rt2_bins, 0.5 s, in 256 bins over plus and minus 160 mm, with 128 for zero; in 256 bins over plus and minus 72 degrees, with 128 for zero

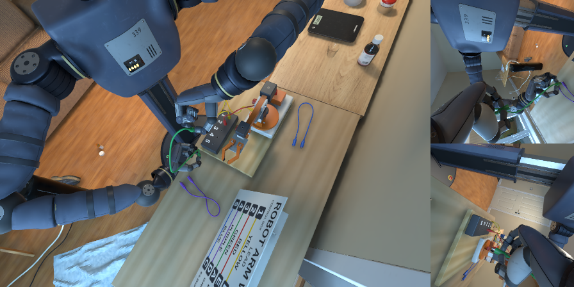R 372 -33 164, 33 82 -46, -93 35 -4, 0, tips 18 35 106, 19 55 108, 7 45 63, -10 43 56, -22 42 51. L 412 -29 399, 29 -67 -68, 92 39 0, 0, tips 20 -35 106, 19 -55 108, 7 -45 62, -10 -43 56, -22 -42 51. Base. Camera 671 -63 869, -39 12 -91, 61 78 -16

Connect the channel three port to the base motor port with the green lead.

0 84 211 102 125 129 156 255 128 128 128 128 128 128 128 128 128 128 128 128 128 128 128 101 198 65 137 133 109 255 128 127 127 128 129 127 128 128 128 128 128 128 128 128 128 128 128 128
